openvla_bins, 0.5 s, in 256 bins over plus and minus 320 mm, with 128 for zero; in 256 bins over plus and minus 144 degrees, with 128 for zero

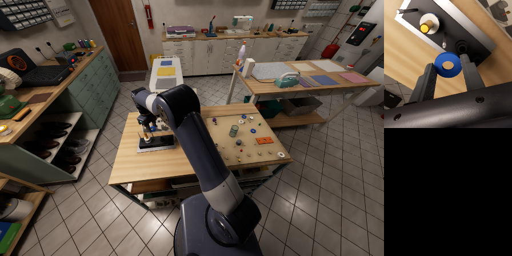R -238 -1 764, 0 66 75, 44 -68 59, 38. Base. Head -8 49. Camera 754, 0 -66 -75

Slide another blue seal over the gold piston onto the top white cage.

107 134 136 128 129 129 65 128 128 128 128 128
